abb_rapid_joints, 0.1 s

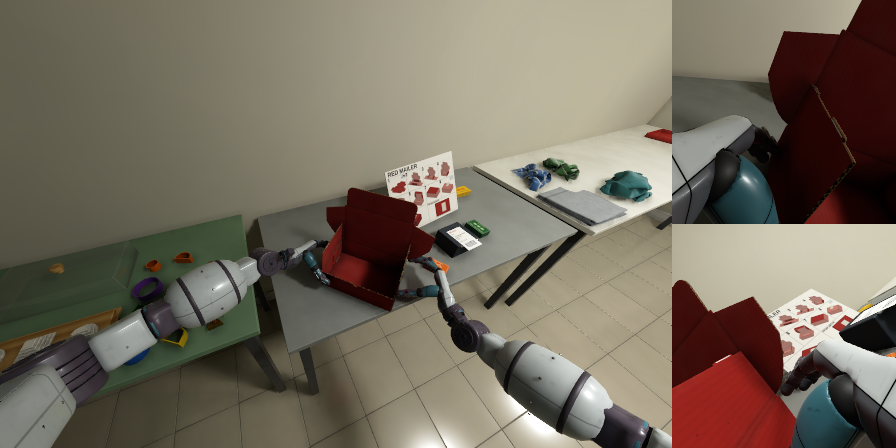R joints 17 53 -39 99 77 24 40, 635 -261 846, 55 80 -23, 83 -50 25, 119, tips 15 -21 149, 30 108 154, 5 133 152. L joints 50 41 -59 93 77 -25 37, 683 20 836, -14 -79 -60, -99 15 4, 119, tips 22 22 147, 30 -138 149, 6 -139 150. Torso joints 533. Base. Head 0 42. Camera 157 0 1516, 74 0 -67, 0 -100 0
T_ROB_R: MoveAbsJ [16.5,53.2,-39.2,99.0,76.9,24.0,40.1], vmax, fine, tool0;
T_ROB_R: g_MoveTo 119.0;
T_ROB_R: Set_thumb [15.3,-21.0,148.5];
T_ROB_R: Set_index [30.1,108.1,154.4];
T_ROB_R: Set_middle [5.2,133.5,152.1];
T_ROB_L: MoveAbsJ [49.8,41.0,-59.5,92.7,77.0,-25.0,37.0], vmax, fine, tool0;
T_ROB_L: g_MoveTo 119.0;
T_ROB_L: Set_thumb [22.0,21.8,147.1];
T_ROB_L: Set_index [30.1,-138.1,148.5];
T_ROB_L: Set_middle [5.8,-139.1,149.8];
Set_torso [532.6];
Set_base [0.0,0.0,0.0];
Set_head [-0.1,42.1];

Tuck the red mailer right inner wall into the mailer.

T_ROB_R: MoveAbsJ [15.6,51.7,-37.7,99.2,78.9,24.3,37.2], vmax, fine, tool0;
T_ROB_R: g_MoveTo 96.9;
T_ROB_R: Set_thumb [21.2,-3.9,153.6];
T_ROB_R: Set_index [29.9,100.2,154.9];
T_ROB_R: Set_middle [5.8,124.8,154.8];
T_ROB_L: MoveAbsJ [50.1,40.7,-60.0,92.5,79.1,-25.5,34.7], vmax, fine, tool0;
T_ROB_L: Set_thumb [21.8,21.6,147.4];
T_ROB_L: Set_index [32.9,-125.9,152.3];
T_ROB_L: Set_middle [5.9,-139.2,149.7];
Set_base [0.1,0.0,0.0];
